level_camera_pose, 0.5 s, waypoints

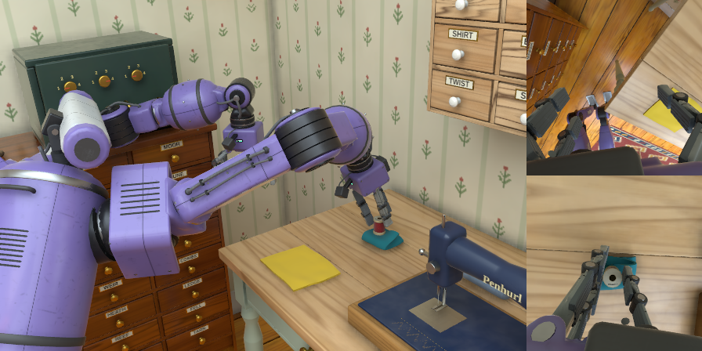R 255 644 1202, 35 93 14, 37 0 -93, 30. L -82 577 1313, 0 100 0, 97 0 -25, 128. Camera 714, -3 39 92, 100 7 0
R564661550535593514537500407030 L479644578500600500597500475128

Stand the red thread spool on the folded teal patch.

R564661551535593514537500407051
